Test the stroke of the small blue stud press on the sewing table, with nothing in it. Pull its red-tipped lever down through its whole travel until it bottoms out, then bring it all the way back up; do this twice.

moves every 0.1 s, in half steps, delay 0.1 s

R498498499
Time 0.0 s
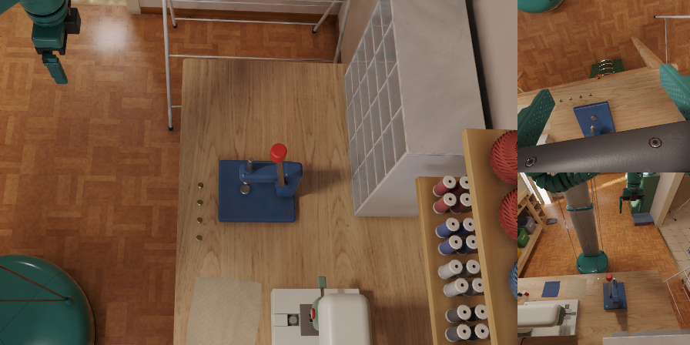C569 R429751403500600500498500600110e398693358

R511500493504506498500
R535502481510516495500
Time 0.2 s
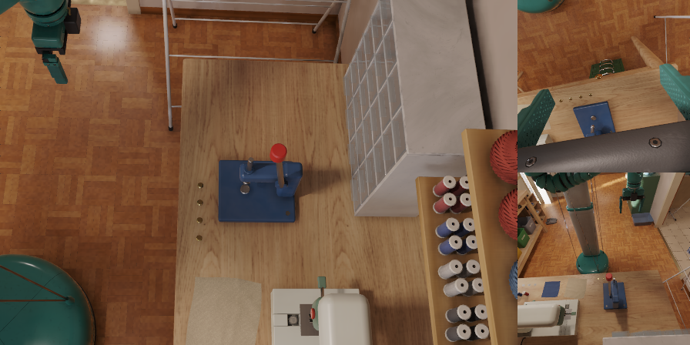C569 R430751402500600501500499600110e398694358

R564506471517530492500
R589510461522540487500
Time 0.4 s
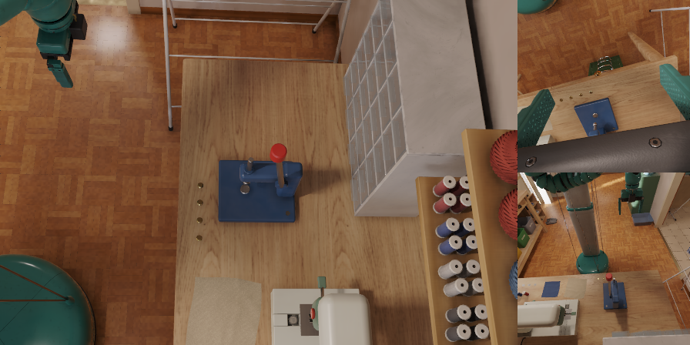C569 R436751400503600506510493599110e399698355

R605510454524546484500
R608508449525548482500
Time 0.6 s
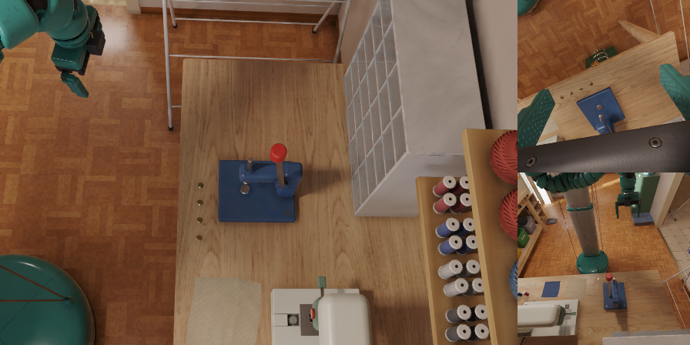C569 R444752396508599512521486597110e401701353

R598508454523544486500
R580508465519536488500
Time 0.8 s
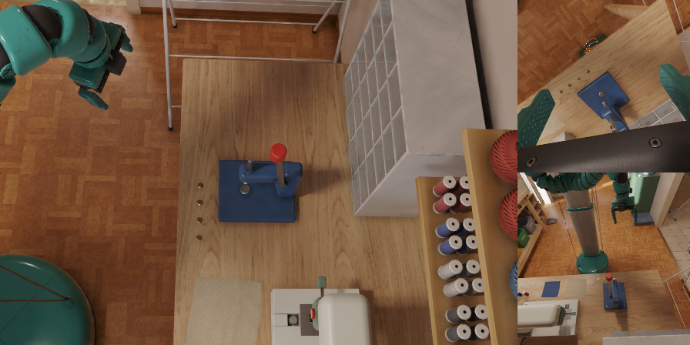C569 R456753391516597518536477590110e403706348

R564508471516530489500
R561504474516528489500e532552466
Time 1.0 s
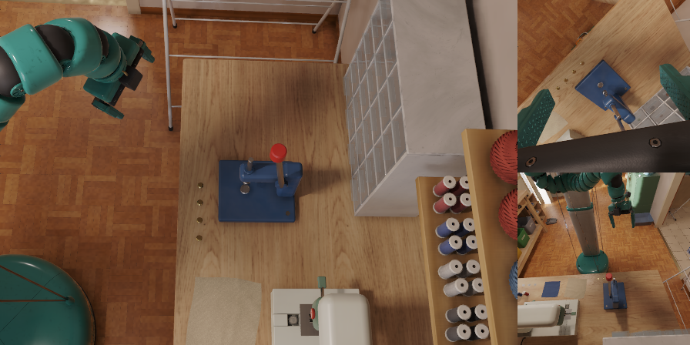C569 R465754387524594523548468582110e406709342

R554504477515524491500e552572461
R551510477511522493500e557572460
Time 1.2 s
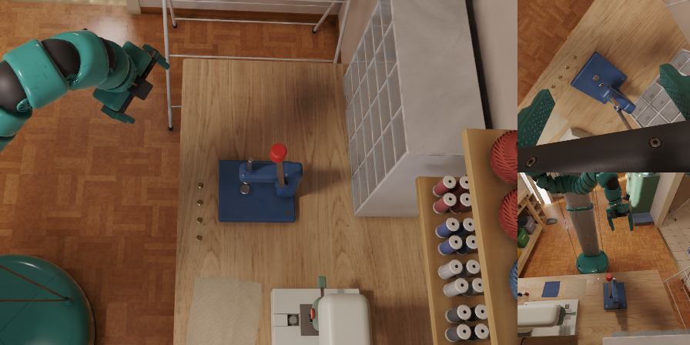C569 R470754385528593525553464577110e408712340

R547510480511520493500e552556461
R543506479511520493500e546542463
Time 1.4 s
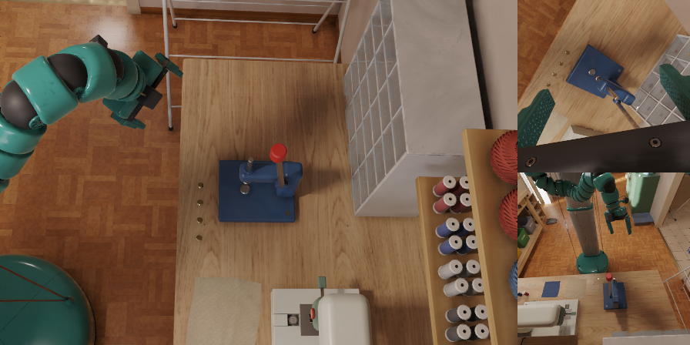C569 R477755382534590527558458569110e417722334

R557508472514526492500e548540456
R587508462521536489500e557546448
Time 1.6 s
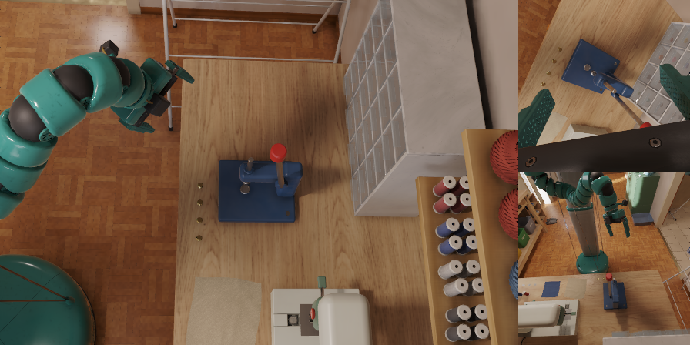C569 R482756380539588528563453562110e421726330

R609510452524544487500e565552444
R613506449528546484500e564552445
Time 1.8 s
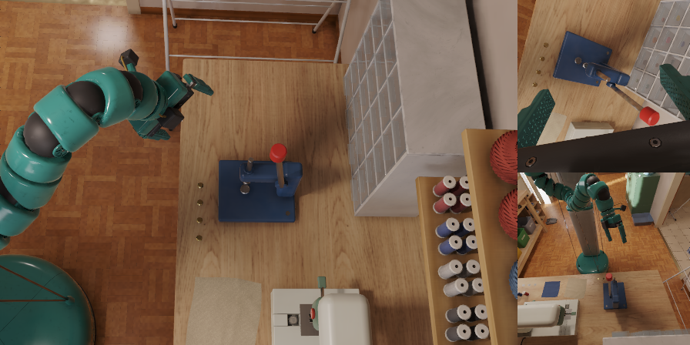C569 R490757376545585528568448551110e425729327

R609510447528548484500e559554449
R609512445528548484500e552552461
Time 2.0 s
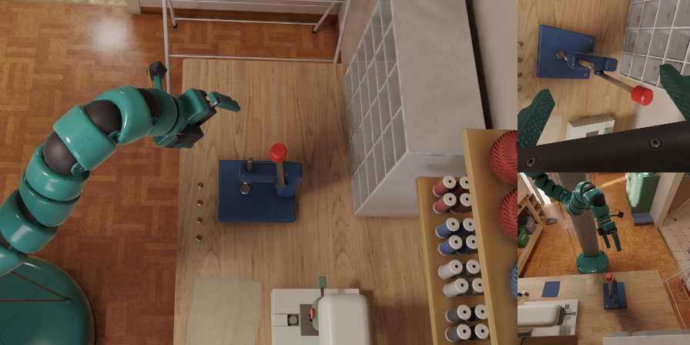C569 R505758369556578527573438529110e434736320

R598512450524542484500e536540475
R581508460520534486500e526530488
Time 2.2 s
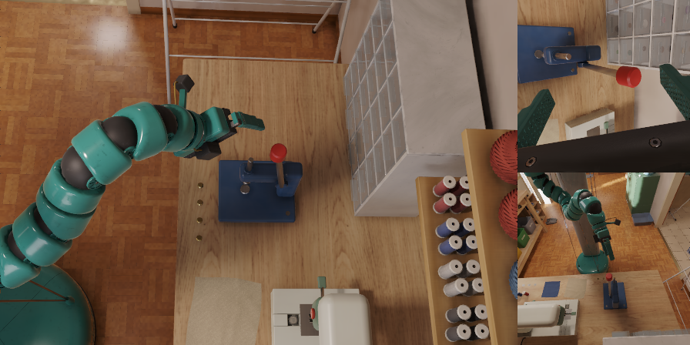C569 R516760363564573524573433512110e438741317

R552500476513522489500e519520495
R522498490508510495500e511512497
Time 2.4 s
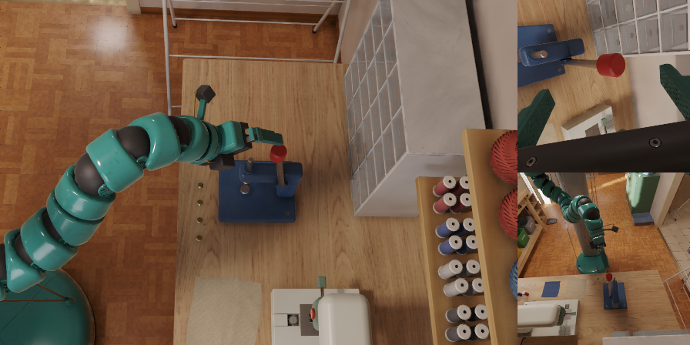C569 R522761360568570521571430502110e440743316

Re504502500
R498496499
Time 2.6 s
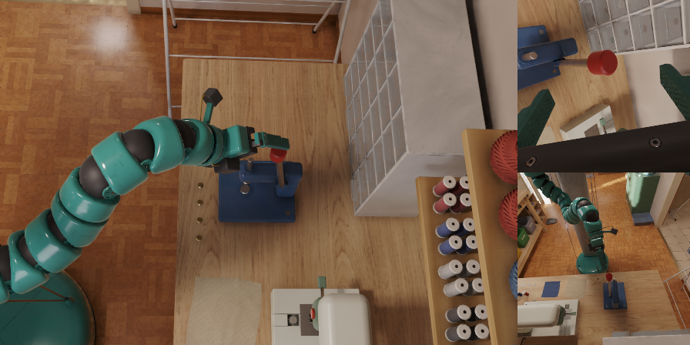C569 R523761360569570521571430500110e441743316

hold
R502502501498500499475
